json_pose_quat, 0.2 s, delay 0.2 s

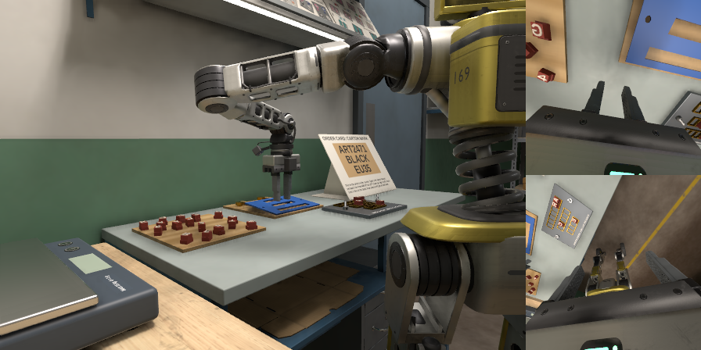R 382 -129 374, 0 0 -100, 0 -100 0, 110. L 329 372 75, 1 0 -100, 71 -70 0, 32. Base. Camera -623 392 227, 99 4 -9, 4 -100 -2
{"right": {"position": [0.382, -0.129, 0.374], "rotation": [0.001, -1.000, 0.001, 0.001], "gripper": 0.110}, "left": {"position": [0.329, 0.372, 0.075], "rotation": [0.001, 0.923, 0.384, 0.003], "gripper": 0.032}, "base": [0.000, 0.000, 0.000]}

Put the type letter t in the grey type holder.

{"left": {"position": [0.256, 0.463, 0.067], "rotation": [-0.001, 0.790, 0.613, -0.001]}}
